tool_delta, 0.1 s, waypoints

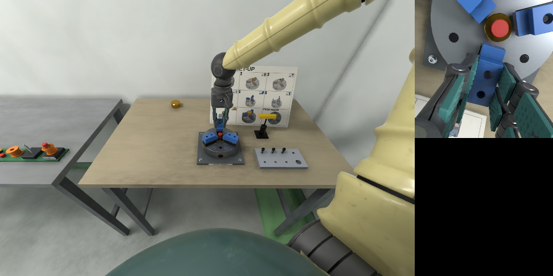R 55 409 534, 0 100 0, -100 0 0, 24. Base. Head -21 44. Camera 523, 0 69 72, 100 0 0

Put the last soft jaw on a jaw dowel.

R500500513500500500515 B500500500 E501500
